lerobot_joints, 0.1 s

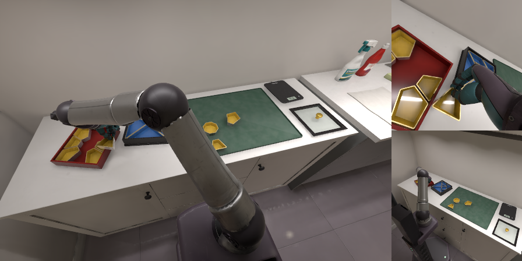R joints -36 44 23 68 -46 67 89, 512 415 96, -15 6 -99, 93 -33 -16, 0, tips 15 40 124, 24 53 125, 7 52 125, -10 43 56, -22 41 51. Torso joints 671. Base. Camera 16 138 651, 62 -15 -77, -23 -97 0
{"j1.pos": -35.8, "j2.pos": 44.2, "j3.pos": 22.7, "j4.pos": 68.4, "j5.pos": -46.0, "j6.pos": 66.7, "j7.pos": 88.5, "grip.pos": 0, "thumb_x.pos": 15.1, "thumb_y.pos": 40.0, "thumb_z.pos": 124.1, "index_x.pos": 24.0, "index_y.pos": 52.7, "index_z.pos": 125.3, "middle_x.pos": 6.9, "middle_y.pos": 52.5, "middle_z.pos": 125.1, "ring_x.pos": -10.2, "ring_y.pos": 42.9, "ring_z.pos": 56.2, "little_x.pos": -21.8, "little_y.pos": 41.4, "little_z.pos": 50.8, "t1.pos": 670.7, "forward.pos": 0.0, "left.pos": 0.0, "turn_left.pos": 0.0}

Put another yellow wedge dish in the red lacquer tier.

{"j1.pos": -35.7, "j2.pos": 44.0, "j3.pos": 22.8, "j4.pos": 68.5, "j5.pos": -46.0, "j6.pos": 66.6, "j7.pos": 88.5, "grip.pos": 0, "thumb_x.pos": 17.6, "thumb_y.pos": 61.9, "thumb_z.pos": 114.5, "index_x.pos": 21.6, "index_y.pos": 43.6, "index_z.pos": 121.4, "middle_x.pos": 5.6, "middle_y.pos": 42.4, "middle_z.pos": 119.9, "ring_x.pos": -10.5, "ring_y.pos": 42.3, "ring_z.pos": 56.0, "little_x.pos": -21.2, "little_y.pos": 40.7, "little_z.pos": 51.4, "t1.pos": 670.7, "forward.pos": 0.7, "left.pos": 52.8, "turn_left.pos": -0.1}
